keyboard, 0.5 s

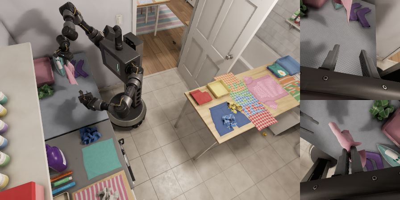R -580 1028 1000, -17 98 -10, -96 -15 24, 7. L -470 1264 891, -45 45 77, 86 -2 51, 44. Base. Camera 2238, 8 83 56, 100 -9 0

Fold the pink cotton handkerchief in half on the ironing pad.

R> d7 r2 s6 q4 j1 x1 L> a19 f4 w15 i4 j3
